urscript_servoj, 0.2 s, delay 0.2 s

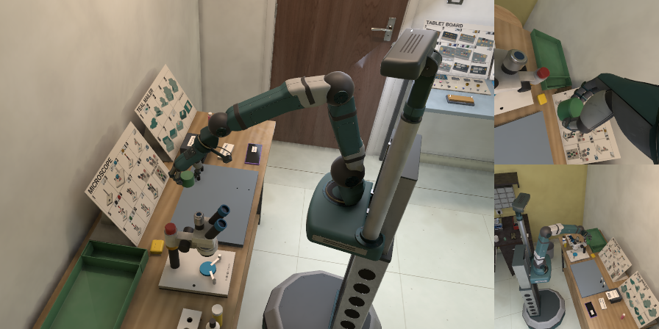R joints -26 10 105 28 -23, 549 238 344, 14 -20 -97, 71 70 -4, 38, tips 15 20 124, 24 73 125, 6 73 125. Torso joints 660. Base. Camera 42 1157 1321, 23 -71 -66, -94 -34 4
servoj([-0.4518, 0.1764, 1.8329, 0.4884, -0.4093])
rq_move(153)
set_thumb([0.015, 0.020, 0.124])
set_index([0.024, 0.073, 0.125])
set_middle([0.006, 0.073, 0.125])
set_torso([0.660])
set_base([0.000, 0.000, 0.0000])

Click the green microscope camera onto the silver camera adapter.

servoj([-0.6140, 0.0817, 1.7644, 0.6421, -0.3722])
rq_move(192)
set_thumb([0.016, 0.047, 0.117])
set_index([0.022, 0.059, 0.122])
set_middle([0.006, 0.061, 0.122])
set_base([0.000, 0.000, -0.0006])
